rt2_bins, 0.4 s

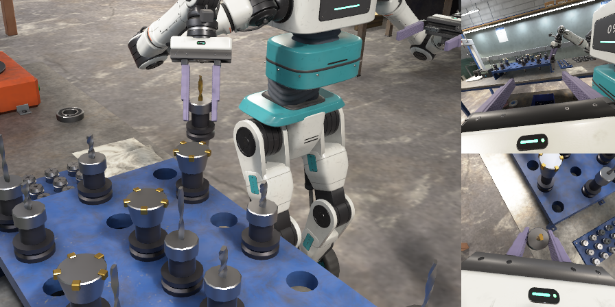R 290 -584 205, 39 -29 -88, -59 -81 0, 48. L 359 74 285, 11 -99 -7, -99 -10 -3, 128. Camera 1219 -1212 696, -70 54 -46, 60 80 2

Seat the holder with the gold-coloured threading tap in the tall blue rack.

0 138 108 180 128 128 119 179 128 128 128 128 128 128 0
